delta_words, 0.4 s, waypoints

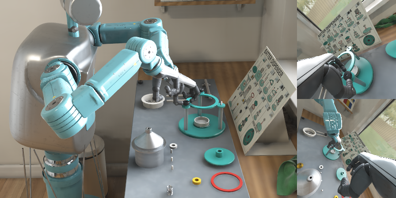R 39 592 1182, 0 100 0, 78 0 62, 13, tips 17 27 106, 17 67 108, 6 43 74. L 122 734 1418, 0 100 -1, -90 0 -43, 16, tips 17 -25 107, 17 -69 108, 7 -43 74. Base. Camera 865, -1 45 89, 100 3 0

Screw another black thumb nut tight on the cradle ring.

R right 0 tipaway 0 close 1t500500500i500500500m500500500 L left 2 down 1 near 1 ccw 19 close 4t500499500i501507500m500500500
